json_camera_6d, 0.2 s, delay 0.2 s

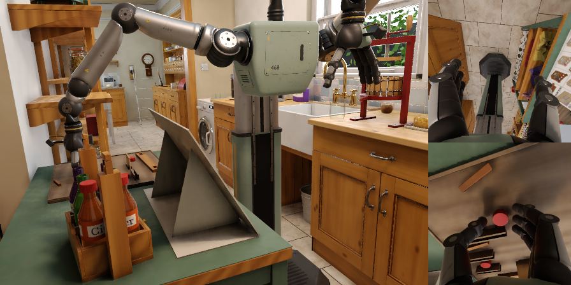R -480 106 1132, 5 97 22, -22 -21 95, 46, tips 0 -32 145, 23 31 147, 0 31 147, -23 30 147. L 374 -172 871, 5 97 23, -93 13 -35, 126, tips 0 76 145, 23 -74 147, 0 -74 147, -23 -74 147. Base. Camera 1227, -5 -97 -23
{"right": {"position": [-0.480, 0.106, 1.132], "rotation": [-0.973, 0.097, -0.207, -0.223, -0.208, 0.952], "gripper": 0.046, "thumb": [0.000, -0.032, 0.145], "index": [0.023, 0.031, 0.147], "middle": [0.000, 0.031, 0.147], "ring": [-0.023, 0.030, 0.147]}, "left": {"position": [0.374, -0.172, 0.871], "rotation": [0.371, 0.199, -0.907, -0.927, 0.130, -0.351], "gripper": 0.126, "thumb": [0.000, 0.076, 0.145], "index": [0.023, -0.074, 0.147], "middle": [0.000, -0.074, 0.147], "ring": [-0.023, -0.074, 0.147]}, "base": [0.000, 0.000, 0.000]}

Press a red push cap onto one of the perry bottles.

{"right": {"position": [-0.480, 0.110, 1.133], "rotation": [-0.974, 0.095, -0.206, -0.222, -0.209, 0.952], "gripper": 0.046, "thumb": [0.000, -0.032, 0.145], "index": [0.023, 0.031, 0.147], "middle": [0.000, 0.032, 0.147], "ring": [-0.023, 0.030, 0.147]}, "left": {"position": [0.374, -0.172, 0.871], "rotation": [0.371, 0.200, -0.907, -0.927, 0.130, -0.351], "gripper": 0.126, "thumb": [0.000, 0.076, 0.145], "index": [0.023, -0.074, 0.147], "middle": [0.000, -0.074, 0.147], "ring": [-0.023, -0.074, 0.147]}, "base": [0.000, 0.000, 0.000]}
